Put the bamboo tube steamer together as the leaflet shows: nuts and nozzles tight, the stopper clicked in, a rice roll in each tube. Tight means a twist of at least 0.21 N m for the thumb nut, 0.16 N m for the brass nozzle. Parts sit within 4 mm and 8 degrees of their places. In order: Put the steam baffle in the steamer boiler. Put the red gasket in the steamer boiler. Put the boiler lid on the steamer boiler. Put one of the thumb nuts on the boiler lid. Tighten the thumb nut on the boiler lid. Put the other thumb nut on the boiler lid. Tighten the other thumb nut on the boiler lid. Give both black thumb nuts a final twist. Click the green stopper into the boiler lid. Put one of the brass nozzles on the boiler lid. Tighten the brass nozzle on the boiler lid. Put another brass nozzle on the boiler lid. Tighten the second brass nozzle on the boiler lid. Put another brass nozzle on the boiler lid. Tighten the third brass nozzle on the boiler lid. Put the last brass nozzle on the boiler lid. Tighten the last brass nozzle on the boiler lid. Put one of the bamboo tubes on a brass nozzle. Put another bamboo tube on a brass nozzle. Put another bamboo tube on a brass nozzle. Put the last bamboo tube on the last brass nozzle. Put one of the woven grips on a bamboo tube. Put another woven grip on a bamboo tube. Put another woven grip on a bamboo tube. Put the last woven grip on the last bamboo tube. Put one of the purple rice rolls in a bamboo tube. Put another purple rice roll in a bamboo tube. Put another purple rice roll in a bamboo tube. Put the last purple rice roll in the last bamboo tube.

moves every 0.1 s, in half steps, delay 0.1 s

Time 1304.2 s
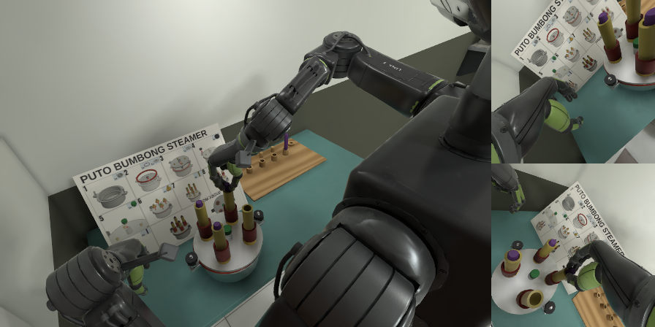C538 R482607363497600501407497536008t514534624i523557625m506559625r490542558l478541553e555546412 L438626315500600500536500407041t515481624i523425625m506425625r490460566l478461560e484634266

Rt500496500i500505500m500504500
Rt501491500i500511500m500510500r500500502l500500501
Ri500510500r500499505
Rt501494500l501497503
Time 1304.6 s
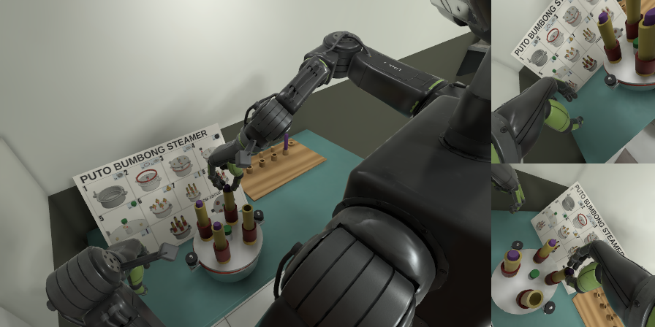C538 R482607363497600501407497536022t514528624i523564625m506565625r490542559l478541553e555546412 L438626315500600500536500407041t515481624i523425625m506425625r490460566l478461560e484634266

Rr500500503l501498504
Ri501501500r500500502l500499502
Ri501501501r500500502l500500502
Rl500500502
hold
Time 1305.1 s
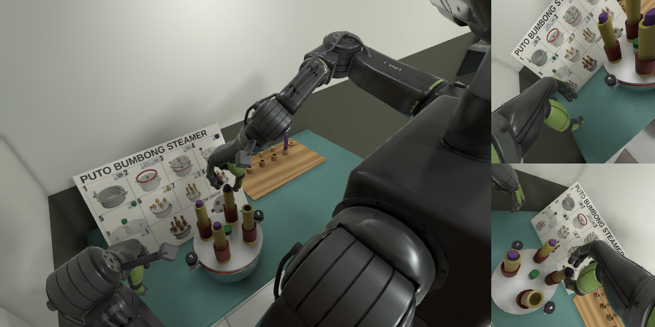C538 R482607363497600501407497536030t514524624i524570625m506569625r490541565l479539557e555546412 L438626315500600500536500407041t515481624i523425625m506425625r490460566l478461560e484634266

Rr500499501l500500502
hold
Rr500499501
R502496500
R502490500
R502482500
R504476500
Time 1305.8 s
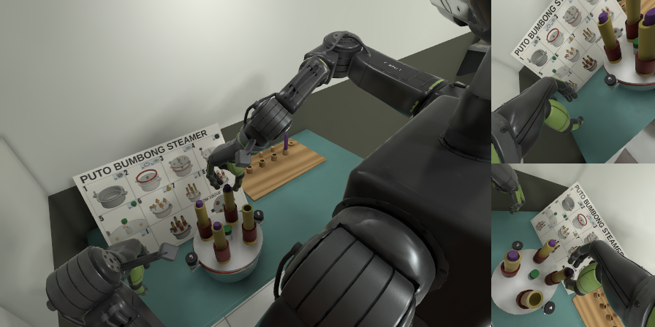C538 R481606363497600501407497536030t514524624i524570626m506569625r490540566l478539559e555546412 L438626315500600500536500407041t515481624i523425625m506425625r490460566l478461560e484634266

R504472502
R506470504
R511472520
R520480543
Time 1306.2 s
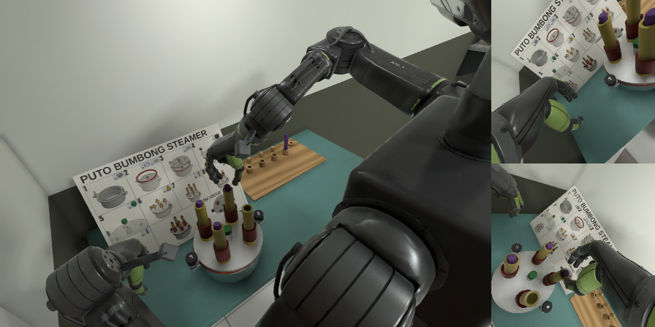C538 R482601364497600501407497536030t514524624i524570626m506569625r490540566l478539559e556543412 L438626315500600500536500407041t515481624i523425625m506425625r490460566l478461560e484634266

R529490563498502500500e554498536
R536500574
R538504576500502498500
R538506576500504498500
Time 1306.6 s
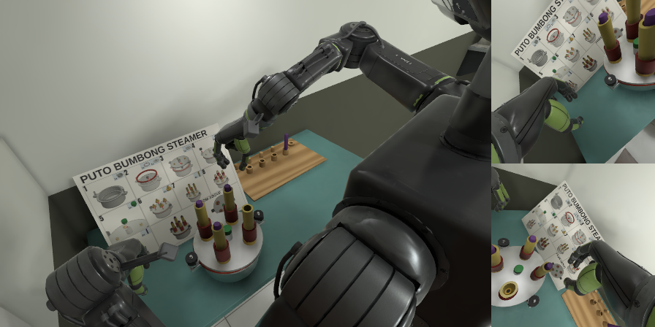C538 R487599376497600500407497537030t514524624i524570626m506569625r490540566l478539559e567543419 L438625315500600500536500407041t515481624i523425625m506425625r490460566l478461560e484634266

R538504576498504498500
R540502578e573508527
R542504578500502498500
R544510576
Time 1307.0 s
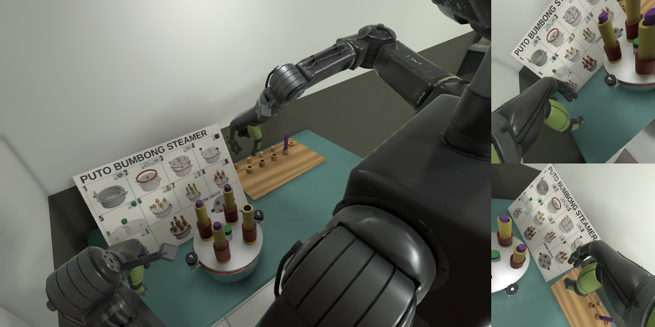C538 R495600392498600499408499539030t514524624i524570626m506569625r490540566l478539559e582546426 L438626315500600500536500407041t515481624i523425625m506425625r490460566l478461560e484634266

R543518572500502500500
R543522570500502500500
R543524568500502500500
R545522568500502500500e564516503
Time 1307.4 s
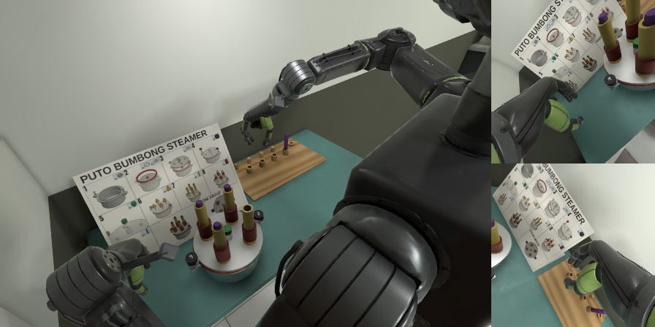C538 R503604408499600499409499541030t514524624i524570626m506569625r490540566l478539559e597550429 L438626315500600500536500407041t515481624i523425625m506425625r490460566l478461560e485633266

R547520570
R547520572500502500500
R545522570
R543524570500502500500
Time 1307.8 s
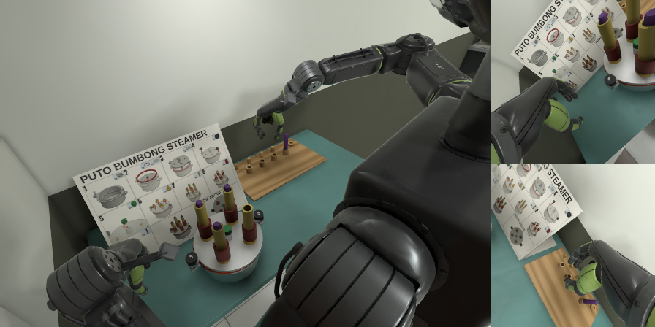C538 R513609423499600499409499542030t514524624i524570626m506569625r490540566l478539559e611555430 L438625315500600500536500407041t515481624i523425625m506425625r490460566l478461560e484634266

R543524568e544510494
R545520568502502500500
R547516568502504500500
R549522566
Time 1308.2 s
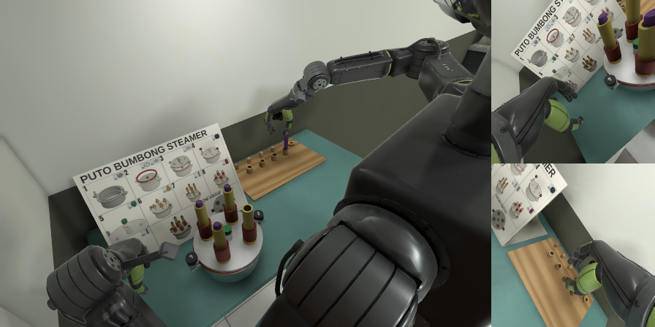C538 R522614439499600499410499543030t514524624i524570626m506569625r490540566l478539559e621557428 L438625315500600500536500407041t515481624i523425625m506425625r490460566l478461560e484633266

R547520568
R543520568500502500500
R531522565
R515526555
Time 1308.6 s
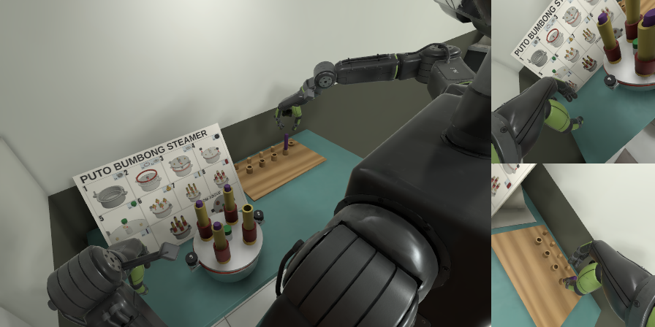C538 R532619454499600499410500544030t514524624i524570626m506569625r490540566l478539559e628561427 L438625315500600500536500407041t515481624i523425625m506425625r490460566l478461560e484633266

R500526544
R492526536
R491524526
R497520516e486502505
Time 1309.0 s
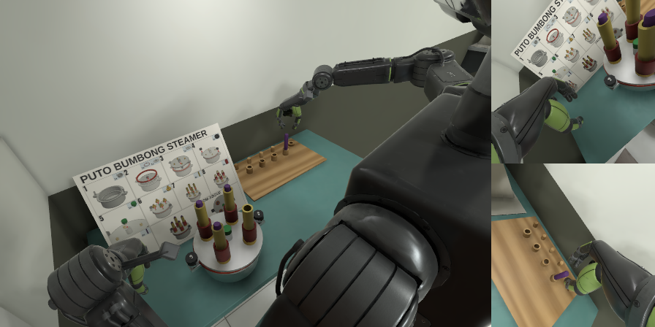C538 R533625465499600499410500544030t514524624i524570626m506569625r490540566l478539559e625563428 L438625315500600500536500407041t515481624i523425625m506425625r490460566l478461560e484633266

R500516506
R500512500
R500512498
R500508500
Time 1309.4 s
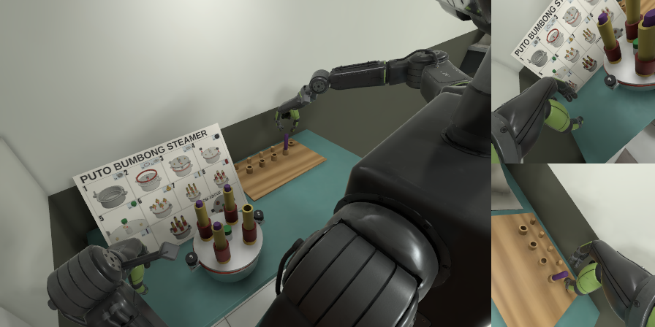C538 R533630467499600499410500545030t514524624i524570626m506569625r490540566l478539559e623564428 L438625315500600500536500407041t515481624i523425625m506425625r490460566l478461560e485633266

R500506500
hold
hold
hold
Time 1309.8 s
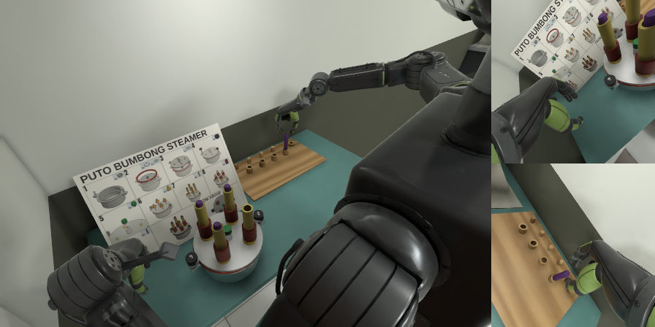C538 R532631467499600499411500545030t514524624i524570626m506569625r490540566l478539559e622565428 L438625315500600500536500407041t515481624i523425625m506425625r490460566l478461560e485633266

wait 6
R500496496
hold
hold
hold
R502504498
R504510498
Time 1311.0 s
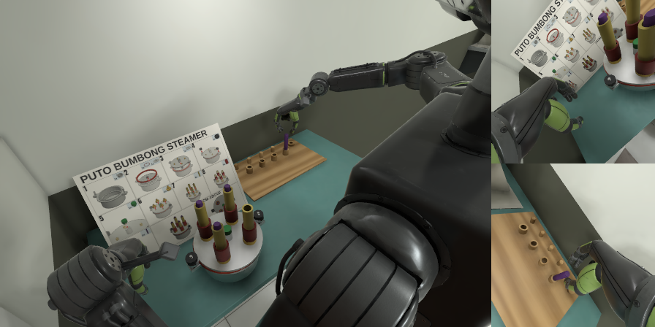C538 R532631467499600499411500545030t514524624i524570626m506569625r490540566l478539559e622565428 L438625315500600500536500407041t515481624i523425625m506425625r490460566l478461560e485633266

R504514498
R502516500
R502518498
R502516498
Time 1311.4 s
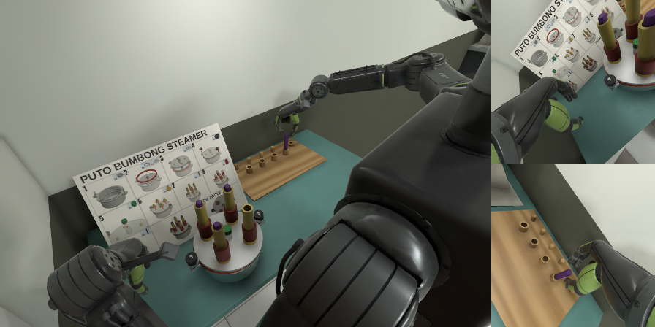C538 R533634467499600499411500545030t514524624i524570626m506569625r490540566l478539559e622566428 L438625315500600500536500407041t515481624i523425625m506425625r490460566l478461560e485633266

R502510498
R502506498
hold
hold
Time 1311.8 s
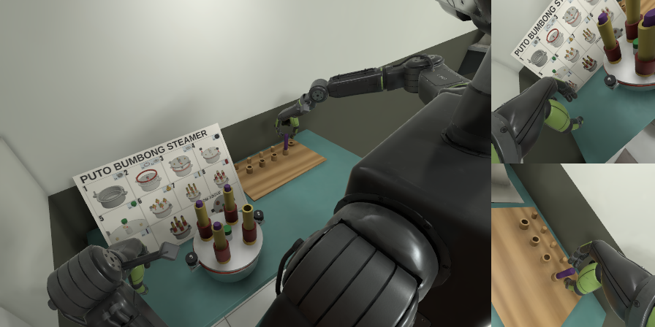C538 R533637467499600499410500545030t514524624i524570626m506569625r490540566l478539559e622567428 L438625315500600500536500407041t515481624i523425625m506425625r490460566l478461560e485633266

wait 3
Rt501511501i500487500m500489501
hold
Rt500511500i500493499m500490500
Rt500503499i499497499m500498499
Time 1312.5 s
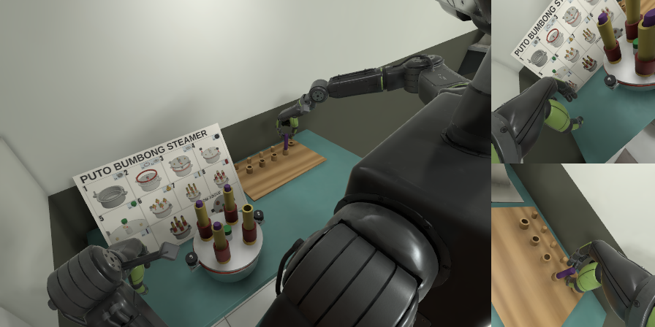C538 R533638467499600499411500545015t515531625i524560626m506561626r490540566l478539559e622567428 L438625315500600500536500407041t515481624i523425625m506425625r490460566l478461560e485633266

Rt500505498i499496499m500497498r500500499
Rt501509497i499493499m500495498r500500497l501500497
Rm500495498
Rt501506498i500497499m500497499r500500497
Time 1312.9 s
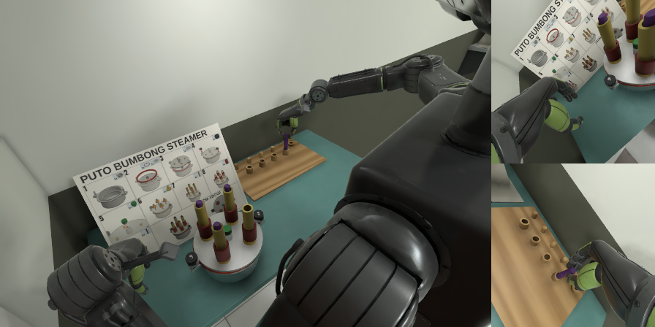C538 R533638467499600499411500545009t515534624i524557625m506559625r490540565l479539559e622567428 L438625315500600500536500407041t515481624i523425625m506425625r490460566l478461560e485633266

Rr500500497l500500498
Rl500500498
Rr500500497l500500498
hold
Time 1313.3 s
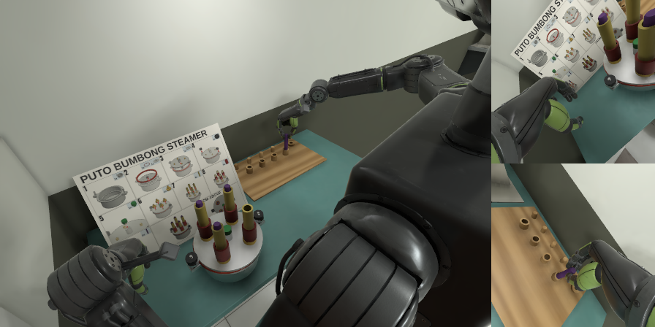C538 R533638467499600499411500545007t515535624i524556625m506558625r490540561l479539555e622567428 L438625315500600500536500407041t515481624i523425625m506425625r490460566l478461560e485633266

Ri499497499r500501498l500501498
R500494498
R500490498
R500484498r499501499l500501500
R502480498
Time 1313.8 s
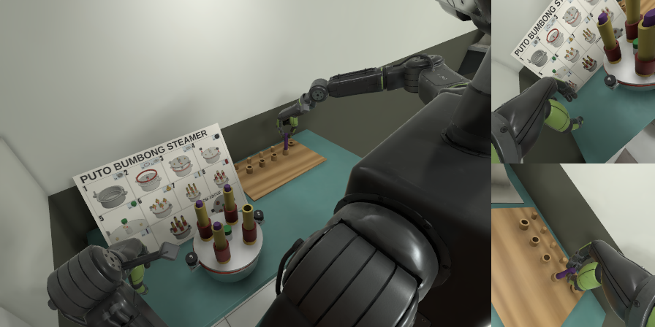C538 R533637467499600499411500545007t515535624i524556625m506558625r490541559l479540553e622567428 L438625315500600500536500407041t515481624i523425625m506425625r490460566l478461560e485633266

R502474498
R502470498
R502470498
R502472496
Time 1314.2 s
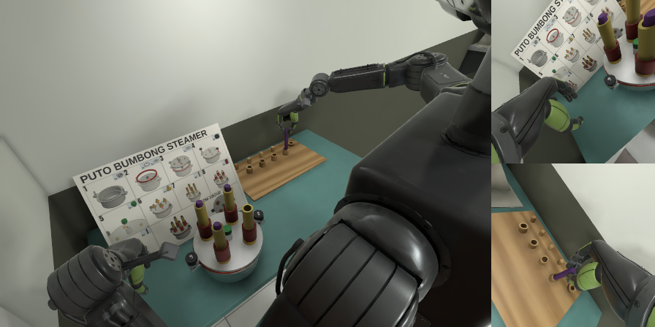C538 R533631467499600499411499545007t515535624i524556625m506558625r490542558l478541553e623566428 L438625315500600500536500407041t515481624i523425625m506425625r490460566l478461560e485633266

R502466494
R502460492e506482498 Le498500500
R503454488
R505444484
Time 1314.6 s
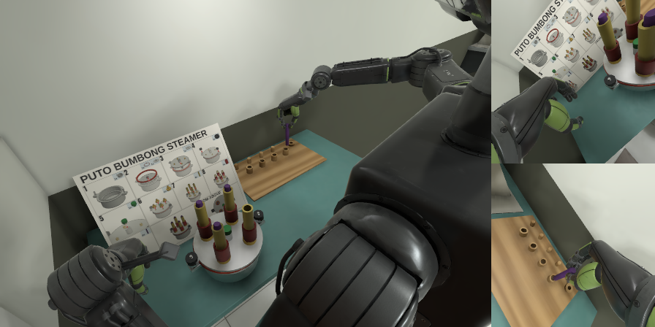C538 R533624466499600499411499545007t515535624i524556625m506558625r490542558l478541553e624563428 L438625315500600500536500407041t515481624i523425625m506425625r490460566l478461560e485633266

R505442480
R503442476
R496448462
R489456446500498500500
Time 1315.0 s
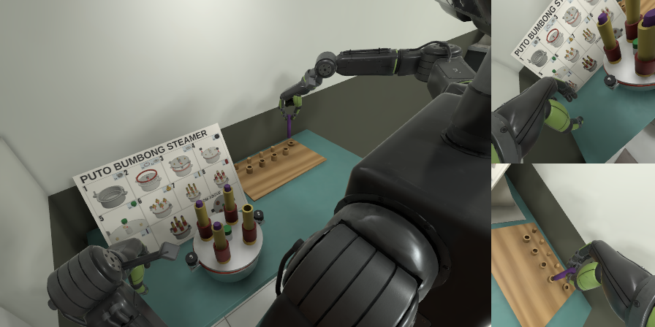C538 R534612461499600499411499545007t515535624i524556625m506558625r490542558l478541553e628560427 L438625315500600500536500407041t515481624i523425625m506425625r490460566l478461560e485633266

R485464437500496500500
R483472431500494500500e498482498
R479476429i499496499m500497499r500501499l500500499
R477476429498496500500t501504499
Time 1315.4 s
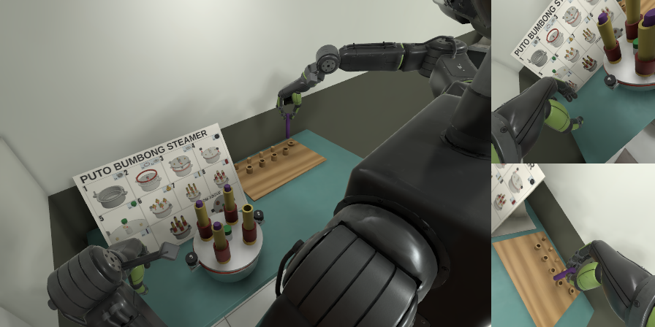C538 R530606448499600500409499542007t515535624i524556625m506558625r490542558l478541553e628556426 L438626315500600500536500407041t515481624i523425625m506425625r490460566l478461560e484634266

R477474429498496500500t501505499
R479476429500496500500t501506498i499495498
R481476429500496500500t501506499i499496499
R481476429500494500500t501507498i499496498
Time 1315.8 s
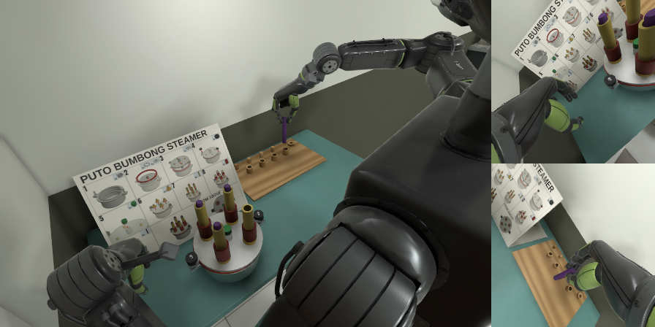C538 R525601433499600499408499540007t515535624i524555625m506558625r490542557l478541552e625554427 L438625315500600500536500407041t515481624i523425625m506425625r490460566l478461560e484634266

R479476427t501506499i499497499r500501499
R479478427500496500500t501505499m500498499e464474504
R479478429500496498500t501504499r501500500
R481478431498496500500i500497499m500499499r500499501
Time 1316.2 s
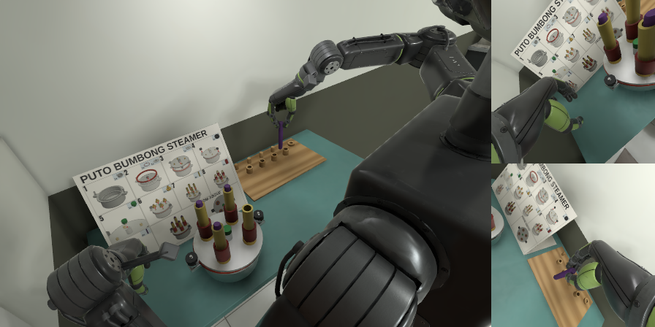C538 R520596418499600500407499537007t515535624i523556625m506558625r490543557l478541552e619550428 L438625315500600500536500407041t515481624i523425625m506425625r490460566l478461560e484634266

R481480431498494500500i500498499l501500501
R481478429t501504499r500499501
R481478429500496500500r500500501l501500501
R481476429500496500500i499497499
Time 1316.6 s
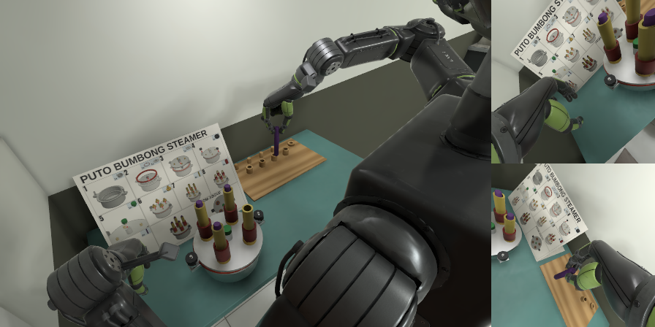C538 R516592403499600499406500534007t515535624i524556625m506558625r490542558l479541553e610545428 L438625315500600500536500407041t515481624i523425625m506425625r490460566l478461560e484634266

R481476431500496500500t501505499e447466490
R481478431500496500500i499496499m500497500
R481478431500496500500
R481476431500494500500r500500499
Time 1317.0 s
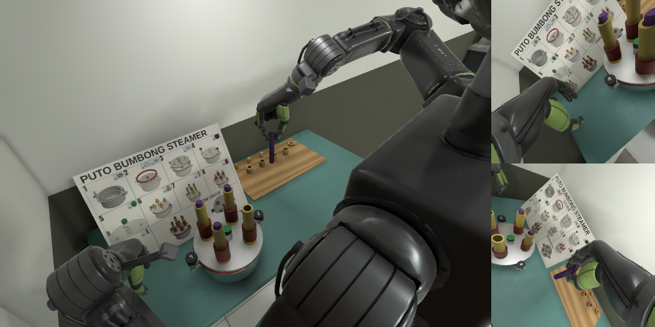C538 R511588388499600499405500531007t515535624i524556625m506558625r490542559l479541553e599538426 L438625315500600500536500407041t515481624i523425625m506425625r490460566l478461560e484634266

R481476431t500504499i499497499m500498499
R479476429500496500500t500503499i500498499m500499499r500500501
R477480431500496500500l500500501e441466471
R477486437500496500500
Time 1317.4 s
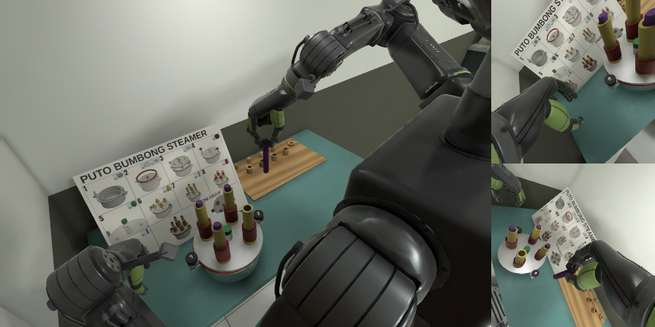C538 R506583373500600500404500528007t515534625i524556625m506558625r490542559l479541553e586532422 L438625315500600500536500407041t515481624i523425625m506425625r490460566l478461560e484634266

R475490439498496502500t501504499l500499501
R473494441498496502500
R473496443500496500500
R475498441500496500500
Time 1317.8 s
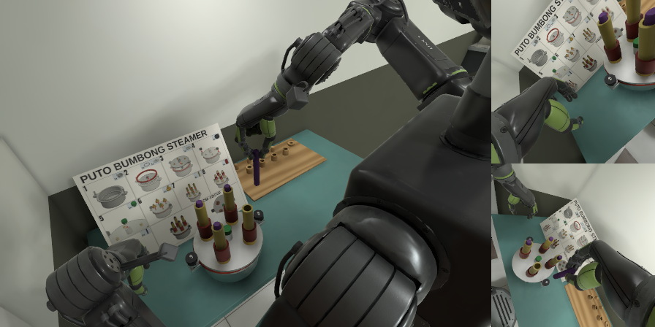C538 R500581360499600499403500525007t515534624i524556625m506558625r490542560l479540554e574527415 L438626315500600500536500407041t515481624i523425625m506425625r490460566l478461560e484633266

R477502447500496502500
R482504457500496502500e465492470
R489504473
R495506484
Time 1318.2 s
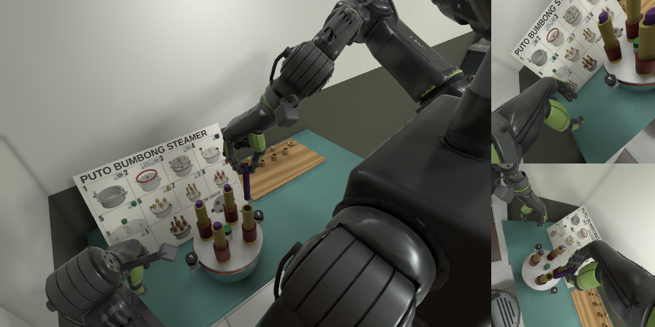C538 R494582349499600500402500522007t515534624i524556625m506558625r490542560l479540554e563525408 L438626315500600500536500407041t515481624i523425625m506425625r490460566l478461560e484634266

R500508492
R502510498
R502508498
R504506500
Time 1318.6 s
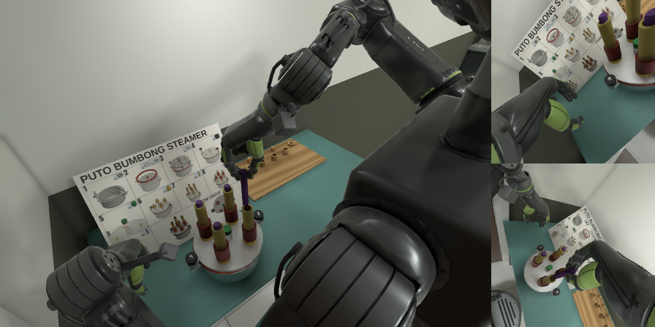C538 R494585348499600499402499522007t515534624i524556625m506558625r490542560l479540554e561525406 L438625315500600500536500407041t515481624i523425625m506425625r490460566l478461560e484634266

R504502500
hold
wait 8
R506498502
hold
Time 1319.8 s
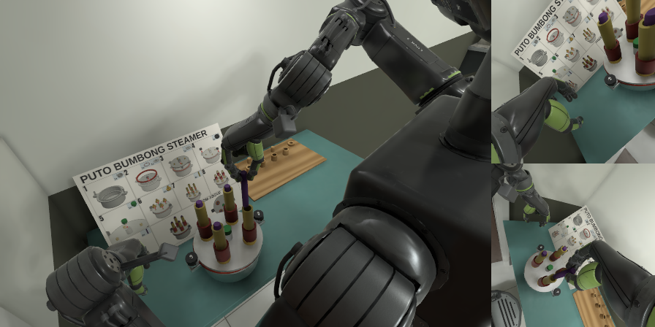C538 R494585348499600499402499522007t515534624i524556625m506558625r490542560l479540554e561526407 L438626315500600500536500407041t515481624i523425625m506425625r490460566l478461560e484634266

hold
hold
R504500498
R504502498
R506504498502500498500
